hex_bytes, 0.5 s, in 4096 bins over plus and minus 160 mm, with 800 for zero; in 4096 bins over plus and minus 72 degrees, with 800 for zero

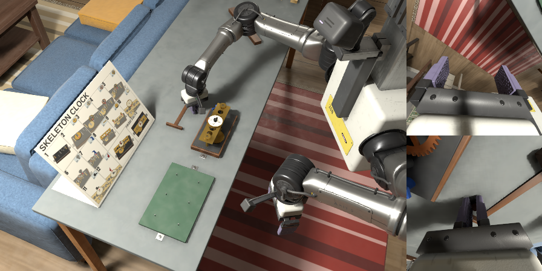R -30 1130 997, 0 100 0, -89 -1 -46, 12. L 200 860 411, 0 100 0, -13 0 99, 94. Base. Camera 1946, 0 80 60, 100 0 0

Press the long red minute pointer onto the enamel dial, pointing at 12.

801803721800800800FB5800800800800800800000800800800
